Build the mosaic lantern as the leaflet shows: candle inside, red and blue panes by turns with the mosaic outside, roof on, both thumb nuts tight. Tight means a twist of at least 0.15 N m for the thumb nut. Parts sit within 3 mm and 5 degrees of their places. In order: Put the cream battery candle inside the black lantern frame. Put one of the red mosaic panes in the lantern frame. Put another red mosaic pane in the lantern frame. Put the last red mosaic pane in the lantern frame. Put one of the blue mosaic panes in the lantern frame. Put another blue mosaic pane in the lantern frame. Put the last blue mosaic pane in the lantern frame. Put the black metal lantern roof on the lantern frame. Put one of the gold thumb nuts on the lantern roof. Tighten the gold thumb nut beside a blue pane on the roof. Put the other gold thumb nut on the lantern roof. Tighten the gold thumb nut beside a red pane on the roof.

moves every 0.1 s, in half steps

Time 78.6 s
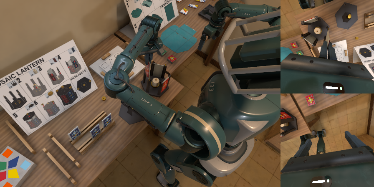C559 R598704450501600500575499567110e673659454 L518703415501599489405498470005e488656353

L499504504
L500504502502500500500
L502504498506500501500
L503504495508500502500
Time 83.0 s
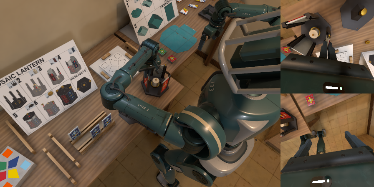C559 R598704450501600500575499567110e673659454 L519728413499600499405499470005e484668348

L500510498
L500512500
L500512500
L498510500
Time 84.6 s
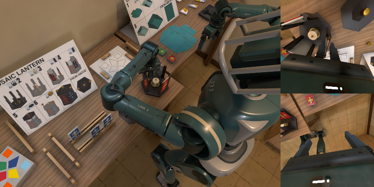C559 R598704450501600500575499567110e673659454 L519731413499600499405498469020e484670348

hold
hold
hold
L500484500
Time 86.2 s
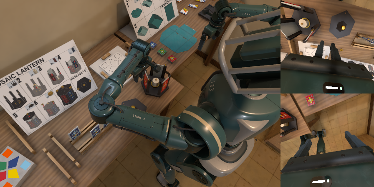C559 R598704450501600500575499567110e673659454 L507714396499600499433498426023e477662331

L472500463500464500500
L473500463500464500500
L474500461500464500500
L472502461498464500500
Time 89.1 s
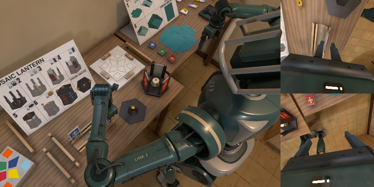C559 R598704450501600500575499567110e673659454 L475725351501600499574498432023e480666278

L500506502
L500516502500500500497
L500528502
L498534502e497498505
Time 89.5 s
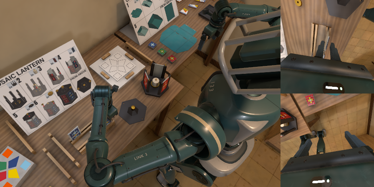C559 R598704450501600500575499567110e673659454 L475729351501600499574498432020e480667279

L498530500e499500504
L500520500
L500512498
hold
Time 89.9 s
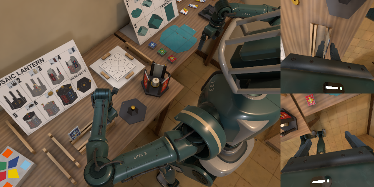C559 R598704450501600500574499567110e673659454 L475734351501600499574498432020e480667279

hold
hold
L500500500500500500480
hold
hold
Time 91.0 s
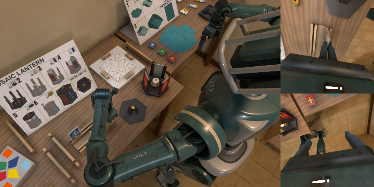C559 R598704450501600500575499567110e673659454 L474733351501600499574499432005e480667279

L502466500
L500444500
L500430500
L500418500
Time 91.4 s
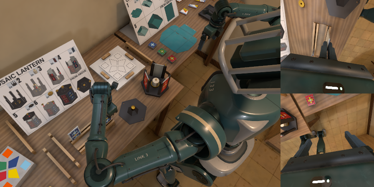C559 R598704450501600500575499567110e673659454 L475720351501600499574498432005e480665278

L500416500
L502420500
L507428506500504500500
L522444519500512498500e493478523
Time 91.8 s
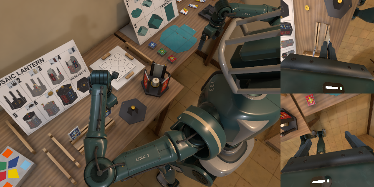C559 R598704450501600500575499567110e673659454 L475705351501600499573499431005e480661279

L540460534500520498500
L549472546500526500500
L556478554500530498500
L557480556500532498500
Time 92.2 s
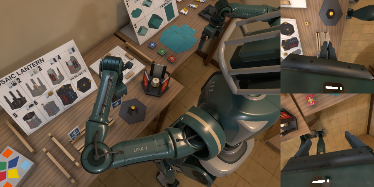C559 R598704450501600500575499567110e673659454 L487697362502600499556498417005e476657289

L557480554502532498500
L559486555503532497500
L561494555503532497500
L561496555501532496500
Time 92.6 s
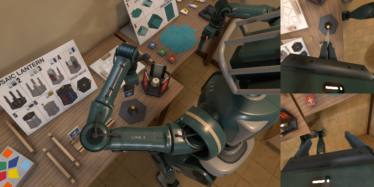C559 R598704450501600500575499567110e673659454 L500695374504600499534498406005e474655304

L562494553501532496500e499488569
L562496553501532496500e503484568
L561498555501532494500e506492571
L561500555501532494500
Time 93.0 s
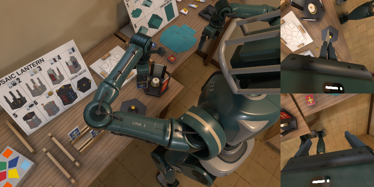C559 R598704450501600500575499567110e673659454 L513694386507600498509497400005e475653320

L561504555501532496500
L560504551501532496500
L557502548501532496500
L546512539501526496500
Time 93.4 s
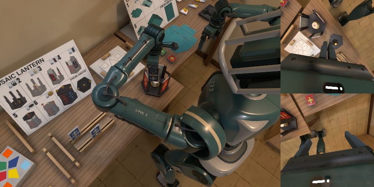C559 R598704450501600500575499567110e673659454 L526695397509600496485497401005e480653337

L534528530501518496500
L518534519500510498500
L506530510e503506507
L501518504e500500500
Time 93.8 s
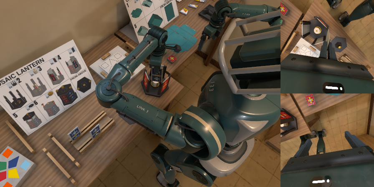C559 R598704450501600500574499567110e673659454 L529702400510599495478498402005e482656343

Le500500500
hold
hold
L500504502
L499506504
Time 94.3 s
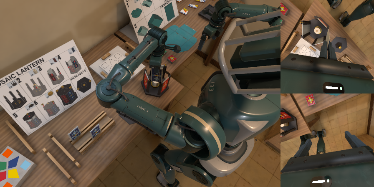C559 R598704450501600500575499567110e673659454 L529702401510599496479498402005e482656343

L499504504
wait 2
L500500500
L500502502
L500504502
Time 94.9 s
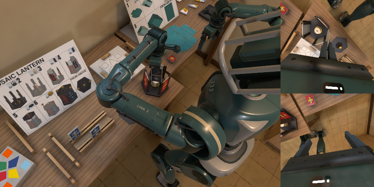C559 R598704450501600500575499567110e673659454 L529703401510599496479498402005e482657344

L500504502
L500504500
L498504502
L496504501
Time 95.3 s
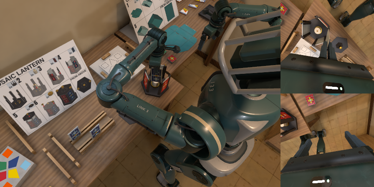C559 R598704450501600500575499567110e673659454 L529704402510599496479498402005e482657344

L496502501
L496502501
L498504502502500502500
L504506501503500505500
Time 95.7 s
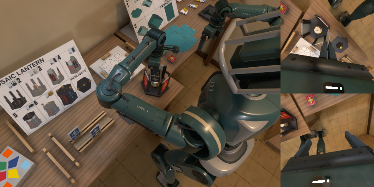C559 R598704450501600500575499567110e673659454 L528705402510599496479498402005e482658343

L506508499504500509500
L506506499504500509500
L506504501502500509500
L506504499502500509500
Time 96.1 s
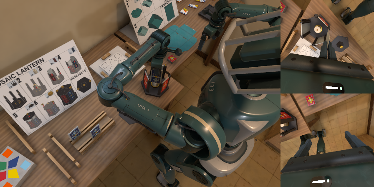C559 R598704450501600500575499567110e673659454 L530706401503600497479498402005e483657345

L506506499503500507500
L504508501
L502510500
L500510500
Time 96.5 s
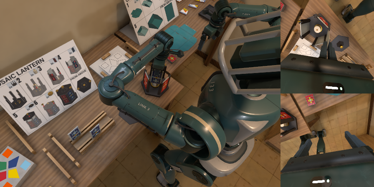C559 R598704450501600500575499567110e673659454 L530708401500600498479498402005e483657346

L500510500
L502510500
L502510500
L502512500
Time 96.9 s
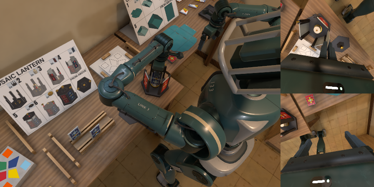C559 R598704450501600500575499567110e673659454 L531710401500600498479498402005e483658346

L502512500
L502512500
L502512500
L502512500
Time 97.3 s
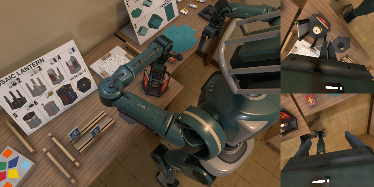C559 R598704450501600500575499567110e673659454 L531713401499600498479498402005e483660346

L502510500
L502510500
L502510500
L502510502
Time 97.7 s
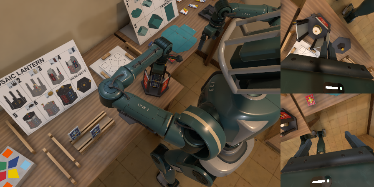C559 R598704450501600500575499567110e673659454 L531715401499600498479498402005e483661346

L502510502
L502510502
L502512502
L500512502
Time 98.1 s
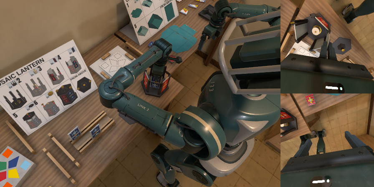C559 R598704450501600500575499567110e673659454 L531718401499600498479498402005e483662346

L500510502
L500510502
L499512504
L499514504
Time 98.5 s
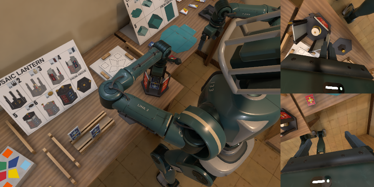C559 R598704450501600500575499567110e673659454 L531720401500600498479498402005e483664346

L501514504
L500512502
L500510502
L500510502
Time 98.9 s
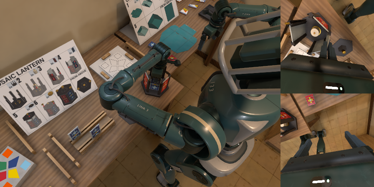C559 R598704450501600500575499567110e673659454 L531723401500600498479498402005e483665346

L500510502
L502510502
L502510502
L502512502
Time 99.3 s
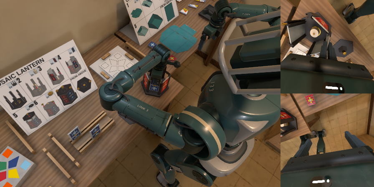C559 R598704450501600500575499567110e673659454 L531726401500600498479498402005e483667346

L500512502
L500510502
L500510502
L500512502e502496502
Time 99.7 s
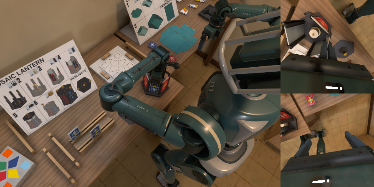C559 R598704450501600500575499567110e673659454 L531728401500600498479498402005e483668346

L500512502e502496502
L500510502e503508503
L500510502e500506500
L500510502e502502502
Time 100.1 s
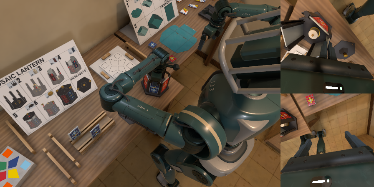C559 R598704450501600500575499567110e673659454 L531731401500600498479498402005e483668346

L500510502e500506500
L500510502e502510500
L500500500
hold
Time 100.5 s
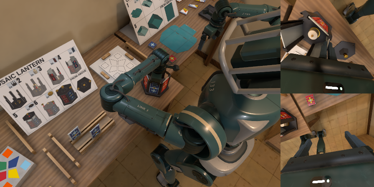C559 R598704450501600500575499567110e673659454 L531732401500600498479498402005e484669346

L500500502
hold
hold
hold
L500500502500500500515
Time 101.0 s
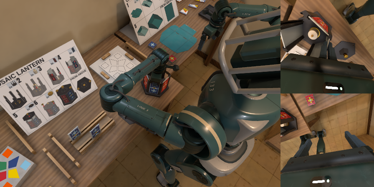C559 R598704450501600500575499567110e673659454 L531732401500600498479498402005e484669346

hold
hold
hold
hold
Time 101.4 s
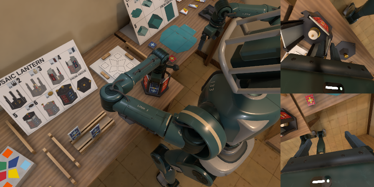C559 R598704450501600500575499567110e673659454 L531732402500600498479498402020e484669347

hold
L500484498
L501464496
L500438498500500500503
